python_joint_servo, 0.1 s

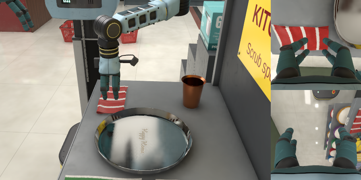R joints 144 38 -130 110 -52 78 143, 423 -160 260, 0 0 -100, 0 100 0, 112, tips 19 -66 131, 19 66 131, -19 66 131, -19 -66 131. L joints 82 43 -92 94 -97 83 54, 501 185 60, 0 0 -100, 100 4 0, 37, tips 19 25 131, 19 -28 132, -19 -26 131, -19 26 131. Torso joints 716. Camera 1264 315 507, -87 -5 -50, -6 100 0
right.servo_j([2.509, 0.660, -2.262, 1.916, -0.910, 1.357, 2.495])
right.gripper.move(0.112)
right.move_thumb(0.019, -0.066, 0.131)
right.move_index(0.019, 0.066, 0.131)
right.move_middle(-0.019, 0.066, 0.131)
right.move_ring(-0.019, -0.066, 0.131)
left.servo_j([1.431, 0.748, -1.607, 1.632, -1.686, 1.448, 0.935])
left.gripper.move(0.037)
left.move_thumb(0.019, 0.025, 0.131)
left.move_index(0.019, -0.028, 0.132)
left.move_middle(-0.019, -0.026, 0.131)
left.move_ring(-0.019, 0.026, 0.131)
torso.move(0.716)

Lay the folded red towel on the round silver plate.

left.servo_j([1.406, 0.713, -1.617, 1.567, -1.698, 1.420, 0.902])
left.gripper.move(0.030)
left.move_thumb(0.019, 0.022, 0.131)
left.move_index(0.019, -0.022, 0.131)
left.move_middle(-0.019, -0.022, 0.131)
left.move_ring(-0.019, 0.022, 0.131)
